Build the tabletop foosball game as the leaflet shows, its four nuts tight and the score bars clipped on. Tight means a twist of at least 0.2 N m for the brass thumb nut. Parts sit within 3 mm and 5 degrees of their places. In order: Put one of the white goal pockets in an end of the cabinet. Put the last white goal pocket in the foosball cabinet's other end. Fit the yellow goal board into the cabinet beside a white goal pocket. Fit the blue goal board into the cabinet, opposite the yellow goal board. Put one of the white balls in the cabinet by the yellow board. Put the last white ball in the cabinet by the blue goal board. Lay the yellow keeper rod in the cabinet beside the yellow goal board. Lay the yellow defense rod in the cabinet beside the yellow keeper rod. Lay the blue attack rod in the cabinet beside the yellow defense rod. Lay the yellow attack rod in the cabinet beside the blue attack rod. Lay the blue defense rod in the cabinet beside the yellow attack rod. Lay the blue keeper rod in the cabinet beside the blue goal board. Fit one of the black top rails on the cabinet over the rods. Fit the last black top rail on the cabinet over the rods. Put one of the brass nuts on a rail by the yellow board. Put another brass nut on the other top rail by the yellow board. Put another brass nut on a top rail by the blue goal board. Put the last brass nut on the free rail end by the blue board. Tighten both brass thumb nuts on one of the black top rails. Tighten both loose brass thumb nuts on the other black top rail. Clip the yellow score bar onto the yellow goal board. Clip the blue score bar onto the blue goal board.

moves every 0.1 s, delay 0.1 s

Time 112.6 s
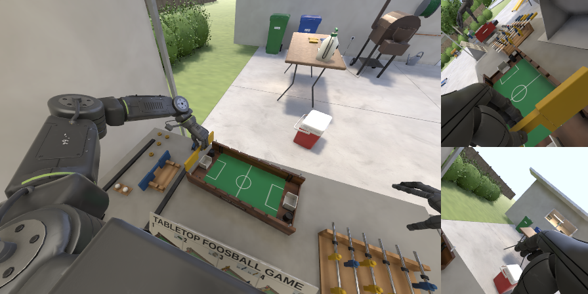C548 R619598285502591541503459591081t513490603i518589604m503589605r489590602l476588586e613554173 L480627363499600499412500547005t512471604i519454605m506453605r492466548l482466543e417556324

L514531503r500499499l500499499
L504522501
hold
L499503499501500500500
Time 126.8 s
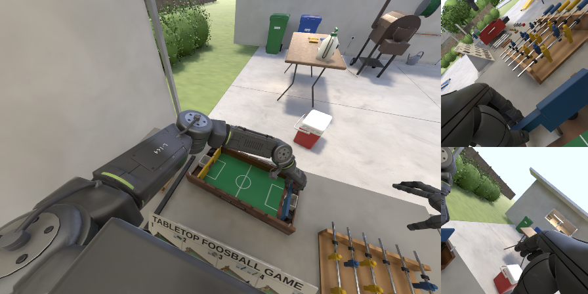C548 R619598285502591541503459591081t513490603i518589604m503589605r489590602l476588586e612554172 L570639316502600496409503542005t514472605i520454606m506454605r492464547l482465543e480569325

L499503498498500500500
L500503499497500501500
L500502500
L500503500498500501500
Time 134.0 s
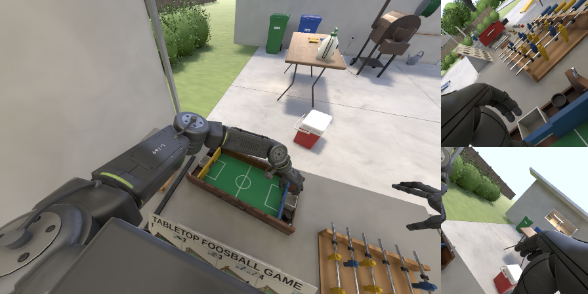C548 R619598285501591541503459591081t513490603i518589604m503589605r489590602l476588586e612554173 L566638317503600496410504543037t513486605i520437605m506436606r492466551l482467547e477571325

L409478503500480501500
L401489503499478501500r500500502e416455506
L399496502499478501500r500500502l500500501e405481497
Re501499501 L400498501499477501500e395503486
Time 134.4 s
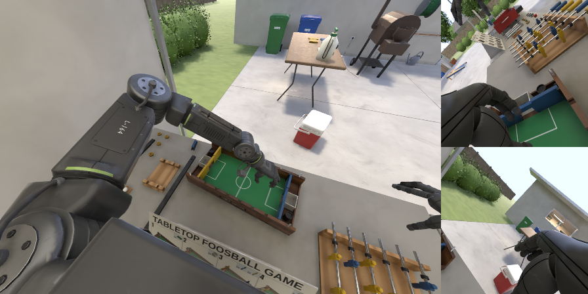C548 R619598285501591541503459591081t513490603i518589604m503589605r489590602l476588586e613554173 L538630320503600498402503522038t512486605i520436605m506435606r492465554l482467549e455550332

L401499502499477501500r500501501
L401499504499477501500e391517459
L402497506500477501500e394518442
L400497508500477502500e401515428
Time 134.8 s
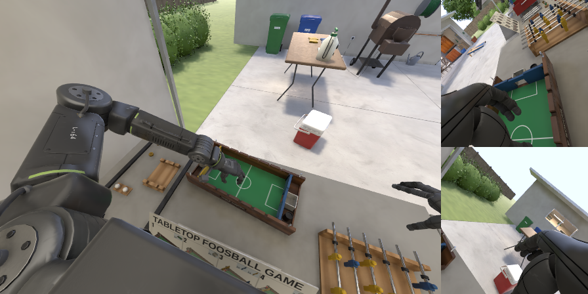C548 R619598285501591541503459591081t513490603i518589604m503589605r489590602l476588586e613553173 L510630321503600498400503500038t512486605i520436605m506435606r492466555l482467550e420552325

L399498507500477502500e411514414
L398498507500477502500
L398499506500477502500
L399499506500477502500
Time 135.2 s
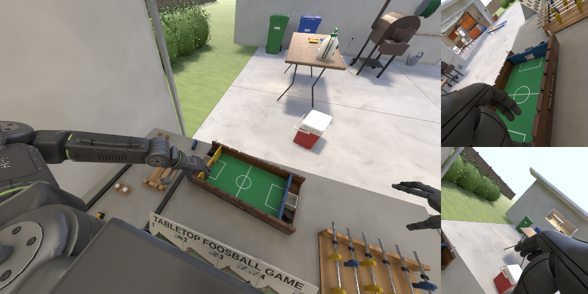C548 R619598285501591541503459591081t513490603i518589604m503589605r489590602l476588586e613553173 L479629324503600499403503474038t512486605i520436605m506435606r492466555l482467550e389556300

L400500506499477502500
L401502506499478502500e480500415
L400504507499477502500e489501425
L399505506500477502500e496504435
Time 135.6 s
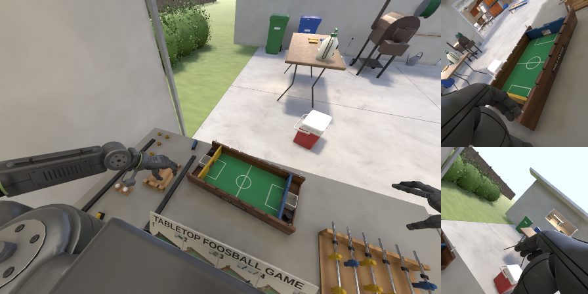C548 R619598285502591541503459591081t513490603i518589604m503589605r489590602l476588586e614553173 L443629327502600500415502448038t512486605i520436605m506435606r492466555l482467550e376557269

L399505506500477502500e500505447
L400505506500477501500e502506457
L403512506500478501500e503510472
L408522506500479501500e503514484
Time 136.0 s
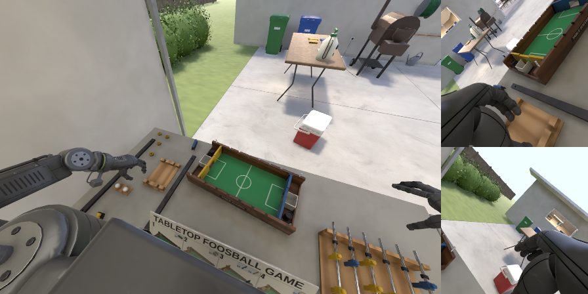C548 R619598285502591541503459591081t513490603i518589604m503589605r489590602l476588586e614553173 L412630330502600500431501428038t512486605i520436605m506435606r492466555l482467550e375558250

L426538504500483502500
L446550502500487502500
L468550501
L483542501
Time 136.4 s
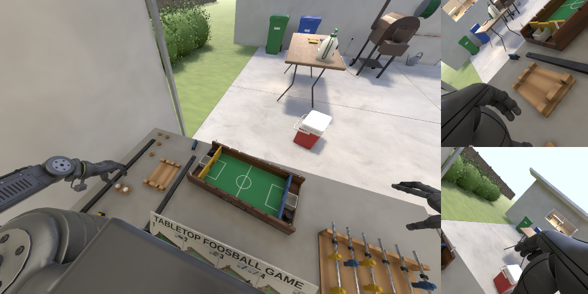C548 R619598285502591541503459591081t513490603i518589604m503589605r489590602l476588586e614553173 L389642332502600500445501417038t512486605i520436605m506435606r492466555l482467550e376564247

L493527501
L497514500
hold
hold
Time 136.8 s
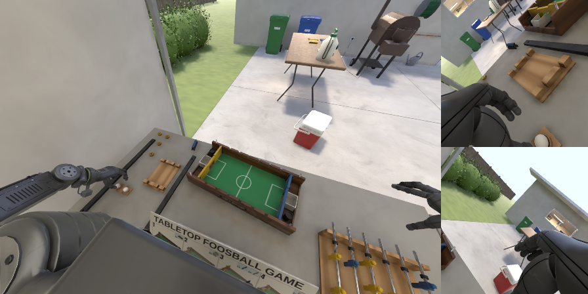C548 R619598285502591541503459591081t513490603i518589604m503589605r489590602l476588586e614553173 L386651332501600500446501416038t512486605i520436605m506435606r492466555l482467550e377569251

hold
L499510498
L498521497
L497528497
L496527498e517550488
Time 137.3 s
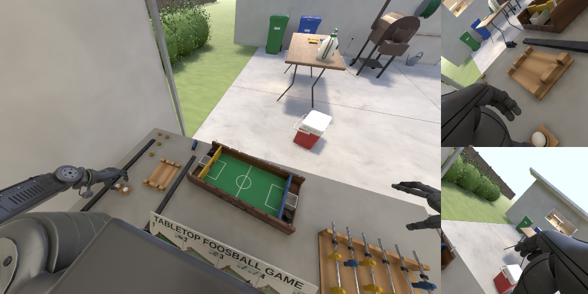C548 R619598285502591541503459591081t513490603i518589604m503589605r489590602l476588586e614553173 L386654332500600500446500416038t512486605i520436605m506435606r492466555l482467550e377571251

L499528498e529570480
L502527497e530566482
L504522497499499501500e521541493
Le509517499
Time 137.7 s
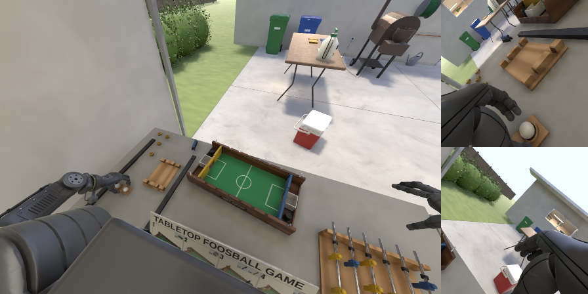C548 R619598285502591541503459591081t513490603i518589604m503589605r489590602l476588586e614553173 L385663331501600500446501416038t512486605i520436605m506435606r492466555l482467550e384588247

hold
hold
hold
Lt500498500i500501500m500502500
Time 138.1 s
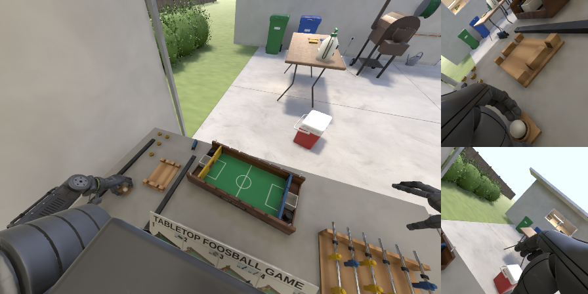C548 R619598285502591541503459591081t513490603i518589604m503589605r489590602l476588586e614553173 L386666331500600500447499415038t512486605i520436605m506435606r492466555l482467550e386592247

Lt500494500i500506500m500507500
Li500508500
Lt500494500i500505500m500506500
Lt500495500i500506500m500506500
Li500502500m500502500
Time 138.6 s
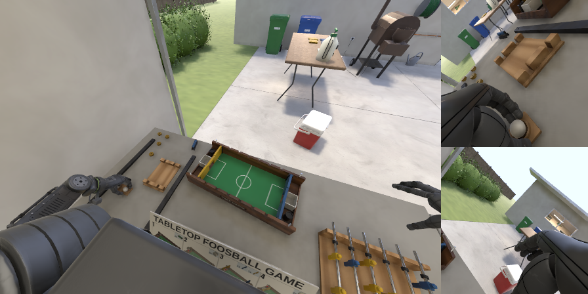C548 R619598285502591541503459591081t513490603i518589604m503589605r489590602l476588586e614553173 L386666331500600500447499415026t513480605i520443605m506442606r492466555l482467550e386592247

Lt501493498i499504499m500504498
Lr500500499l500500499
Lt501492498i499505499m500506498r500500497l500500498
Lm499507498
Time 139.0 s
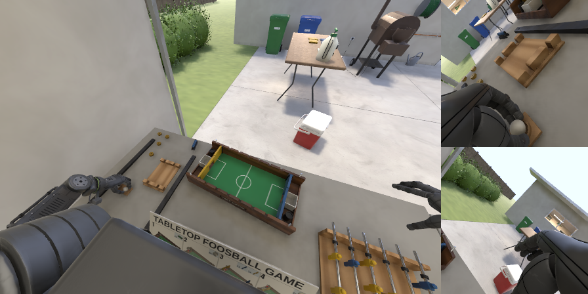C548 R619598285502591541503459591081t513490603i518589604m503589605r489590602l476588586e614553173 L386666331500600500447499415018t513475604i520446605m506443605r492466555l482467550e386592247

L499500499t500493498i499506499m499508498l500500498
L499499499t500492498r500500498l500500498
L498498499t500490497i499506498m500509497
L498496499t501490497i499507498r500500498l500499498
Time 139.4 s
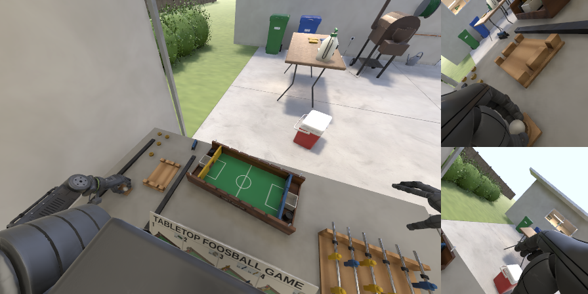C548 R619598285502591541503459591081t513490603i518589604m503589605r489590602l476588586e613553173 L386666331500600500447500415016t513474604i520447605m505444606r492466552l482467547e386592247

L498494499t501489497m500511496
L499485499t502490497m499511496r500499498l501499498
L499474500t502491497i499506498m499509496l500499498
L502455501t500495499i500502499m500504498r499499498
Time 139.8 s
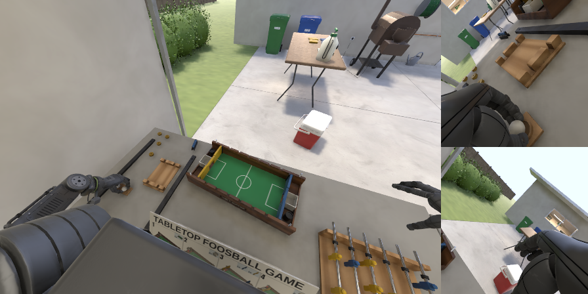C548 R619598285502591541503459591081t513490603i518589604m503589605r489590602l476588586e614553173 L385664330500600499447499415015t513474604i519448605m505445606r492466550l482466545e386591246

L505435502t500496499i500501500m500503499r499499499
L516426507500499499500t499495499e488468489
L530428514500498499500t500493498e489472498
L548444524500497499500t500492498i500502499r500499500e490478513
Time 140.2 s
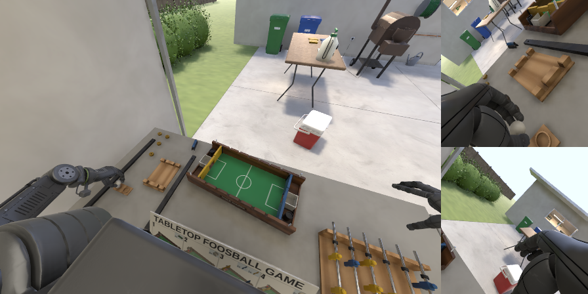C548 R619598285502591541503459591081t513490603i518589604m503589605r489590602l476588586e614553173 L387646331499600500447500415016t513476604i520447605m505446605r491465548l482465543e382582243

L564464532500496500500t500493498i500503499m500504498e490482529
L574481538500496499500t499495499e492487545
L577491539500495499500t499494499l500500501e491475558
L579495541501495499500t500493498e494461574
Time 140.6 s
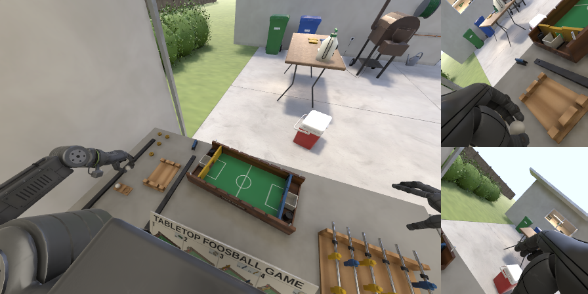C548 R619598285502591541503459591081t513490603i518589604m503589605r489590602l476588586e614553174 L404632340499600499451499413016t513475604i520448605m505446605r491464548l482465543e379576250

L580496542501495499500t500492498m500505499e502449589
L582499543501496499500t500493498l501500500e515449598
L582502541501496499500e530458598
L582504540501496499500t500495499i499501500m500504499
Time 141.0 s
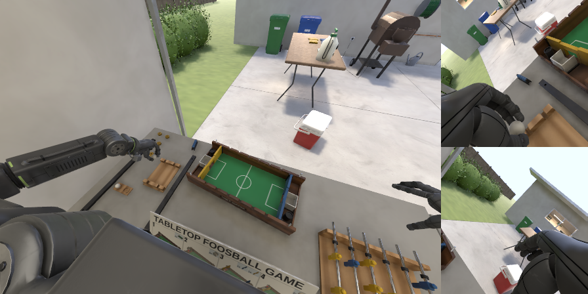C548 R619598285502591541503459591081t513490603i518589604m503589605r489590602l476588586e614553173 L429631354499600499456499410016t512475604i520448605m505445606r491464548l482465544e379562276

L582503539501495499500
L581500539501495499500t500496499i500501500r500501501l500501501
Re501500500 L580498540501495499500t500497500i500501500m501503499e559503565
L579502540501495499500t500498500r500501502l500501502
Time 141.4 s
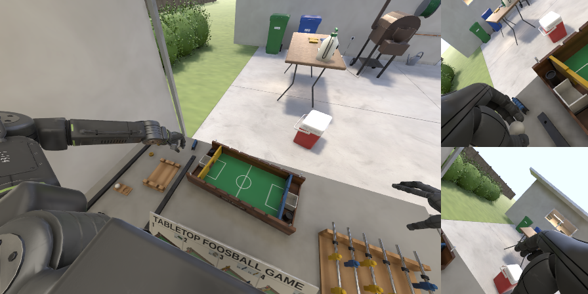C548 R619598285502591541503459591081t513490603i518589604m503589605r489590602l476588586e614553173 L456632367500600499461499408016t512475604i520448605m505445606r491464549l482465544e394552305

L578510538500495499500i500500499r500501502
L567524532501496499500t500498499i500499500m500502499r500500503l500501502
L550539523501497499500r500500502
L529546513t500499499r500500502l501500502
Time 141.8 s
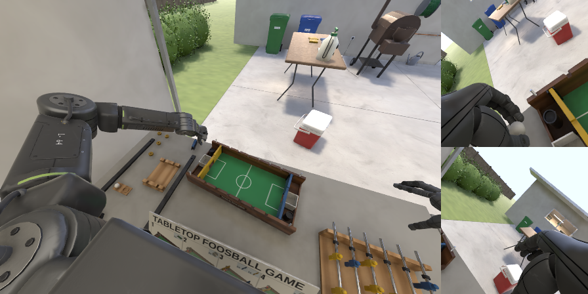C548 R619597285502591541503459591081t513490603i518589604m503589605r489590602l476588586e613553173 L480634379500600499465499406017t512476605i520448605m506445606r492466551l482467546e415555322

L513545506t500497499i500501500e529526509
Re502500501 L503533502t501493499i500503499m499503499l501500500
Lt501490498i499504499m499505499r500500498l500500498
Lm500505498
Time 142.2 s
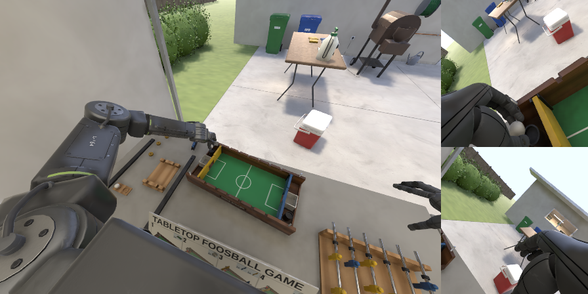C548 R619597285502591541503459591081t513490603i518589604m503589605r489590602l476588586e613553172 L488648382501600499467499406017t512476604i520448605m506445605r492466553l482467548e426564326

Lt500495499i500501500m500504499r500500498l500500498
L499500500t500497500r500499498l500499499
Lt500497499m500503499
L499501500t500498499r500499500
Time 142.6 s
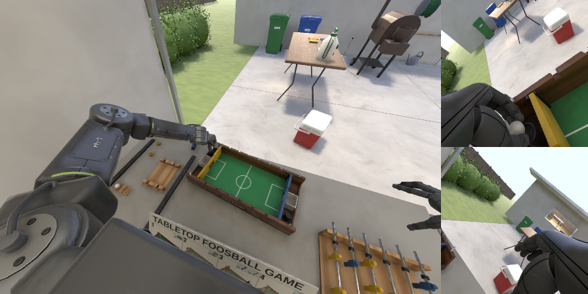C548 R619598285502591541503459591081t513490603i518589604m503589605r489590602l476588586e613553173 L488650383501600500467500406016t513475604i520448605m505445606r492465551l482467546e426565327

L501504499i499500500m500502499r500501501l500500501
L502507498500500501500t500498500r500501502l500501502
L502509498r500501502
L501508499t500495499i500501500m500503499
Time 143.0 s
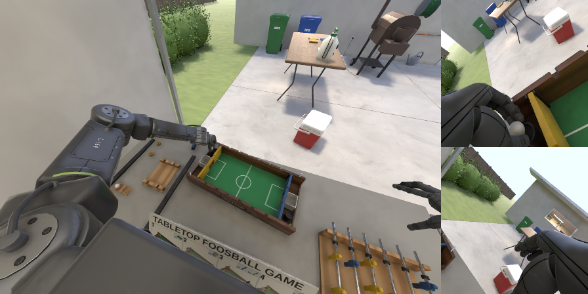C548 R619597285502591541503459591081t513490603i518589604m503589605r489590602l476588586e613553173 L488652383501600500467500406017t513476604i519448605m505445606r492466551l482466546e427566327

L499505500
Lt500497499m500502499
Li500500499
L499500499t500498500
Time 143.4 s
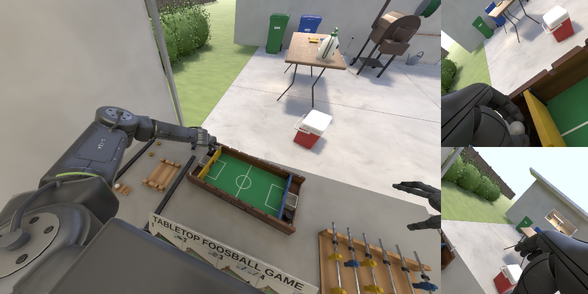C548 R619598285502591541503459591081t513490603i518589604m503589605r489590602l476588586e613553173 L489654383500600500467500406016t513476604i519448605m505445606r492466552l482467547e428567327

Lt500498500l501500501
Lt500495499i500501500l501500500
Lt500497499m500501500
L499499499t500500499i500500501m500499500l499500500
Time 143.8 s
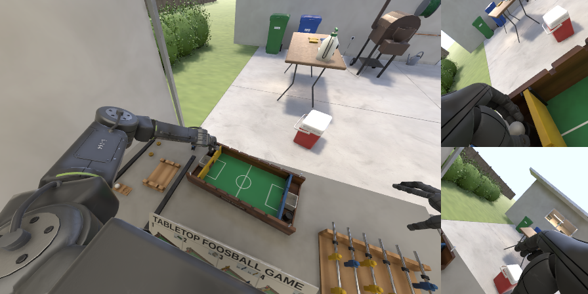C548 R619598285502591541503459591081t513490603i518589604m503589605r489590602l476588586e613553173 L489654383500600500467500406017t513476605i519448605m505446605r492466552l482467548e428567327

L499498499t500502500i500499500
Lt500502500i500498500m500498500
L500495500t500503500i500497499m500498500
L500492500t500504500i500496500m500496500
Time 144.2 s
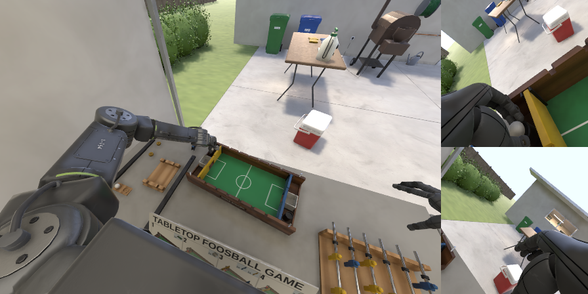C548 R619598285502591541503459591081t513490603i518589604m503589605r489590602l476588586e613553173 L489654382500600500467500406019t513478604i520447605m505444605r492466552l481467548e428567327

L500484500t500506500i500492500m500493500r500500501l501500501
L500476499i500492501r500500502l501500502
L489465494
L472457487500501500500m500499500r500500502e464473488
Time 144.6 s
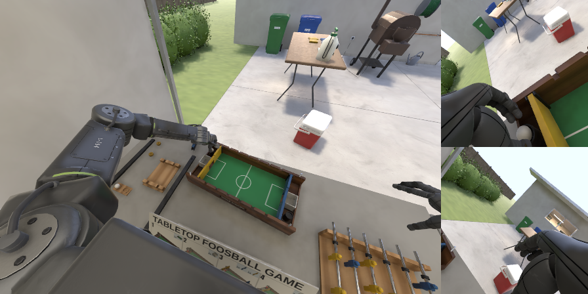C548 R619598285502591541503459591081t513490603i518589604m503589605r489590602l476588586e613553173 L489650383500600500467500406032t512483604i520440605m505438605r492466553l482467549e427565327

L450463478500502500500e447474477
L433479470500504500500
L423496465499505499500
L419506464499505499500
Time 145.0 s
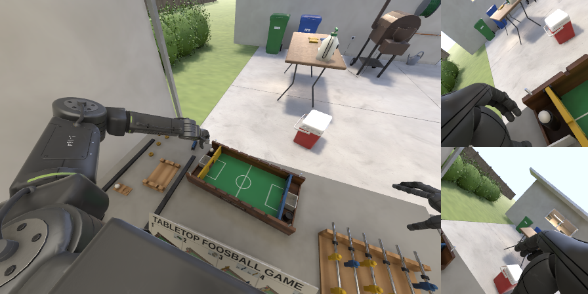C548 R619598285501591541503459591081t513490603i518589604m503589605r489590602l476588586e613553173 L476638377500600501465501406035t512484604i520437606m505437605r492466555l482467550e412557320

L418510465499505499500
L417511467499505500500
L415511467499505500500
L415512467499504500500
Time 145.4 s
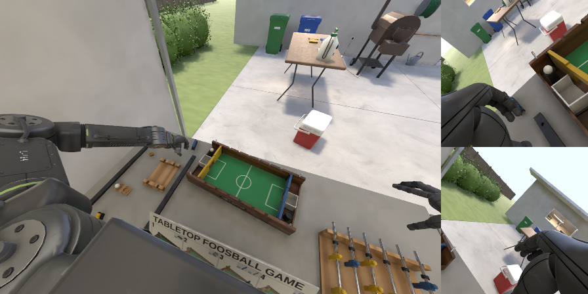C548 R619597285502591541503459591081t513490603i518589604m503589605r489590602l476588586e613553173 L450640367501600500460500408035t512484604i520437606m505437605r492466555l482467550e392557303

L414512466500504500500
L414511466500504500500e475496446
L415511467500505501500
L416511468500505501500
